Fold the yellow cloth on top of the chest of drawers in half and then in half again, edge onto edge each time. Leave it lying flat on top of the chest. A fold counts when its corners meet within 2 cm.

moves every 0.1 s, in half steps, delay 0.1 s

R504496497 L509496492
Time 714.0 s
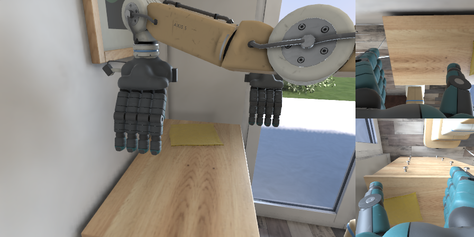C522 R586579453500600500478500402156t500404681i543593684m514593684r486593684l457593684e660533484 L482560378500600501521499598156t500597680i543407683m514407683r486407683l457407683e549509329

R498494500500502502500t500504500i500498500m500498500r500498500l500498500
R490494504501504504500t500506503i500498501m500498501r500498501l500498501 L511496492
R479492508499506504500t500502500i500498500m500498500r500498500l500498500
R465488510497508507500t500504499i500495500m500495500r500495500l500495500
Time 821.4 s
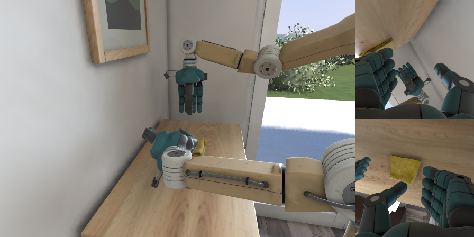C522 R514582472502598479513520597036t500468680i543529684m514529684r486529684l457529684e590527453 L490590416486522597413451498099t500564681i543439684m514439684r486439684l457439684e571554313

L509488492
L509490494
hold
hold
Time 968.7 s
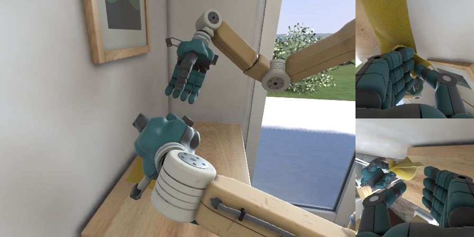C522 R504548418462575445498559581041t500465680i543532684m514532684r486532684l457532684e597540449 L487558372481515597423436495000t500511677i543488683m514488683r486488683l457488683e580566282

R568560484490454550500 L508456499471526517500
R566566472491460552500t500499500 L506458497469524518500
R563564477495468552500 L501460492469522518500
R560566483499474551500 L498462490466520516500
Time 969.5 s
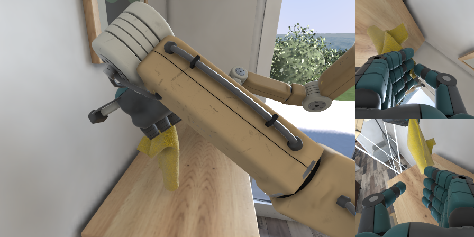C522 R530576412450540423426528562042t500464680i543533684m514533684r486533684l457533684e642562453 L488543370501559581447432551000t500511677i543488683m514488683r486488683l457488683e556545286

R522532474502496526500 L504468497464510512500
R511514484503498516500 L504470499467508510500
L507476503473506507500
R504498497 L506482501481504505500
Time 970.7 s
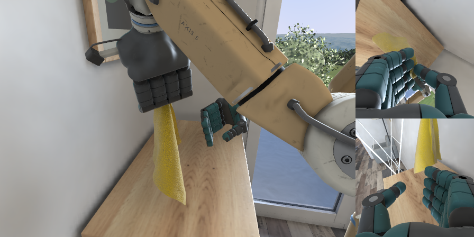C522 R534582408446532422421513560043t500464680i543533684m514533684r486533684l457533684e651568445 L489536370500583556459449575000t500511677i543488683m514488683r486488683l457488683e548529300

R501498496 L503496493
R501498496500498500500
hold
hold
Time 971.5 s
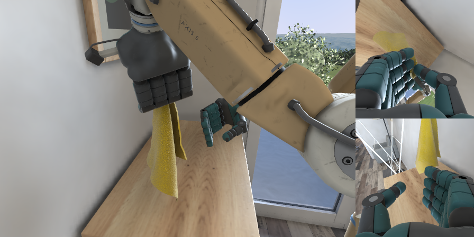C522 R534582408447531421420513559043t500464680i543533684m514533684r486533684l457533684e650568445 L489536370500583556459449575000t500511677i543488683m514488683r486488683l457488683e548529299

hold
hold
hold
hold
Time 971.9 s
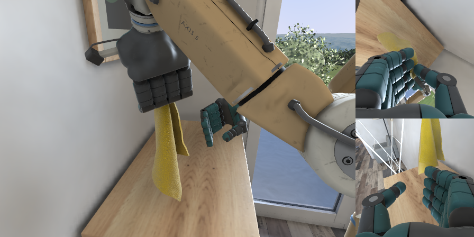C522 R534582408447531421420513559043t500464680i543533684m514533684r486533684l457533684e650568445 L489536370500583556459449575000t500511677i543488683m514488683r486488683l457488683e548529299

hold
hold
hold
hold
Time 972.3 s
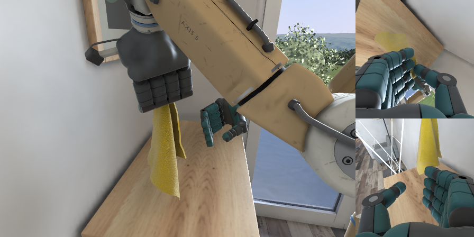C522 R534582408447531421420513559043t500464680i543533684m514533684r486533684l457533684e650568445 L489536370500583556459449575000t500511677i543488683m514488683r486488683l457488683e548529299

hold
hold
hold
hold
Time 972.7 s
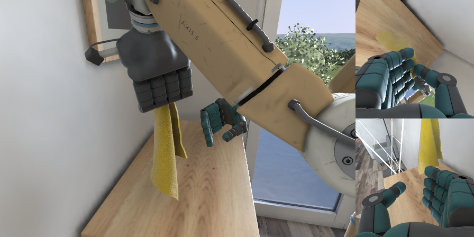C522 R534582408447531421420513559043t500464680i543533684m514533684r486533684l457533684e650568445 L489536370500583556459449575000t500511677i543488683m514488683r486488683l457488683e548529299

hold
hold
hold
hold
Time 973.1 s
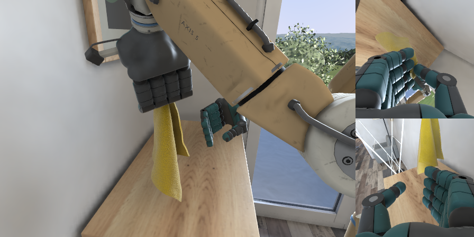C522 R534582408447531421420513559043t500464680i543533684m514533684r486533684l457533684e650568445 L489536370500583556459449575000t500511677i543488683m514488683r486488683l457488683e548529299

hold
hold
hold
hold
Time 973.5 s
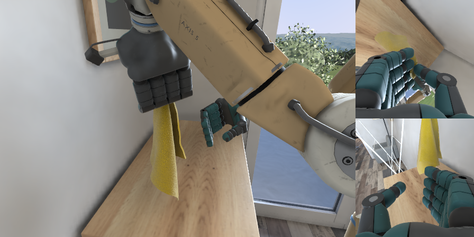C522 R534582408447531421420513559043t500464680i543533684m514533684r486533684l457533684e650568445 L489536370500583556459449575000t500511677i543488683m514488683r486488683l457488683e548529299

hold
hold
hold
hold
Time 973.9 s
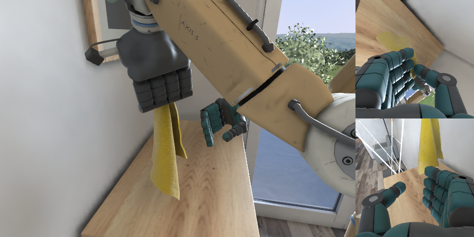C522 R534582408447531421420513559043t500464680i543533684m514533684r486533684l457533684e650568445 L489536370500583556459449575000t500511677i543488683m514488683r486488683l457488683e548529299

hold
hold
hold
hold
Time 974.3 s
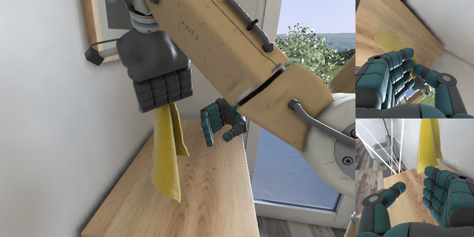C522 R534582408447531421420513559043t500464680i543533684m514533684r486533684l457533684e650568445 L489536370500583556459449575000t500511677i543488683m514488683r486488683l457488683e548529299

hold
hold
hold
hold
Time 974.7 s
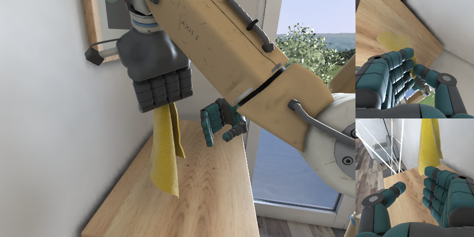C522 R534582408447531421420513559043t500464680i543533684m514533684r486533684l457533684e650568445 L489536370500583556459449575000t500511677i543488683m514488683r486488683l457488683e548529299

hold
hold
hold
hold
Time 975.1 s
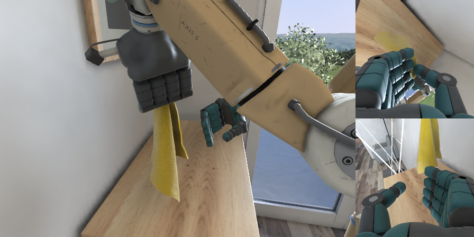C522 R534582408447531421420513559043t500464680i543533684m514533684r486533684l457533684e650568445 L489536370500583556459449575000t500511677i543488683m514488683r486488683l457488683e548529299

hold
hold
hold
hold
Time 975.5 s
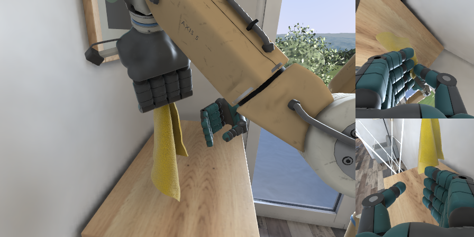C522 R534582408447531421420513559043t500464680i543533684m514533684r486533684l457533684e650568445 L489536370500583556459449575000t500511677i543488683m514488683r486488683l457488683e548529299

hold
hold
hold
hold
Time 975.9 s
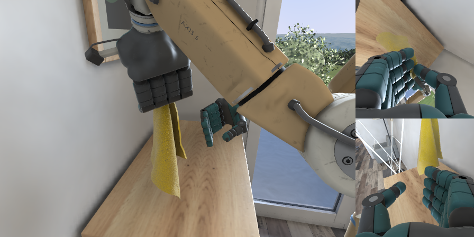C522 R534582408447531421420513559043t500464680i543533684m514533684r486533684l457533684e650568445 L489536370500583556459449575000t500511677i543488683m514488683r486488683l457488683e548529299

hold
hold
hold
hold
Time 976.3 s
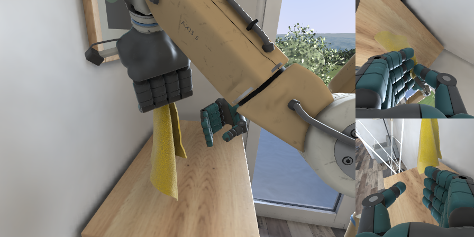C522 R534582408447531421420513559043t500464680i543533684m514533684r486533684l457533684e650568445 L489536370500583556459449575000t500511677i543488683m514488683r486488683l457488683e548529299

hold
hold
hold
R501500494502502500500 L502498500
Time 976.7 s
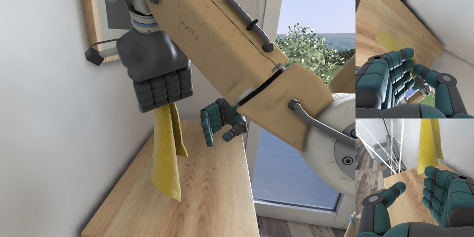C522 R534582408447531421420513559043t500464680i543533684m514533684r486533684l457533684e650568445 L489536370500583556459449575000t500511677i543488683m514488683r486488683l457488683e548529299

R498504490504506499500 L501498504500502502500
R495512483506508497500 L499498508502502500500
R492518479509512494500 L500498510504500497500
R486520476511518494500 L498498514505500495500
